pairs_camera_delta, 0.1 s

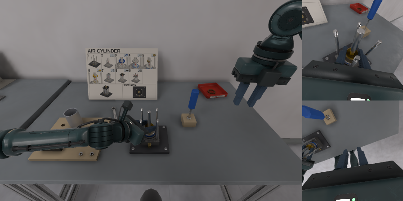R 273 2 387, 0 79 62, 99 11 -13, 28. L -8 99 525, 62 2 79, 70 44 -56, 34. Base. Head 0 38. Camera 496, 0 -79 -62

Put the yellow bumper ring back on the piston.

R: position x=+0 y=+0 z=+0 | L: position x=+0 y=+4 z=+3 rotation rx=-0.1 ry=+0.0 rz=+0.0 grip=-34 | base forward=+0 left=+0 turn_left=+0.0 | head pan=+0.1 tilt=-0.1
